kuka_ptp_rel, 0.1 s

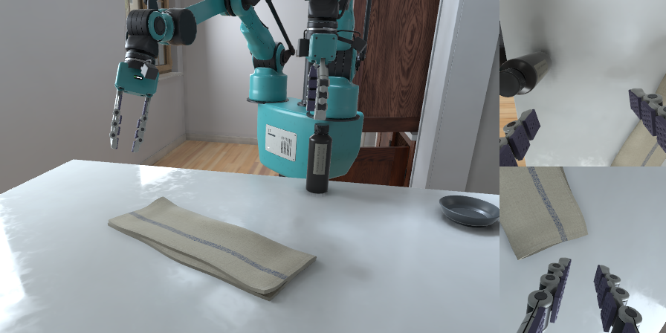R joints -31 59 106 1 68 135, 729 245 1156, 32 20 -93, 93 -27 26, 30. L joints 38 6 122 0 88 108, 364 439 1220, 2 1 -100, 56 83 2, 100. Torso joints 355. Camera 956 1047 1374, -54 -78 -32, -83 56 2

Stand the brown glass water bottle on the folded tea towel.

R: PTP_REL {A1 0.10, A2 -0.73, A3 0.10, A4 0.03, A5 0.01, A6 -0.10}
L: PTP_REL {A1 0.11, A2 -3.32, A3 0.14, A4 0.09, A5 0.27, A6 -0.12}
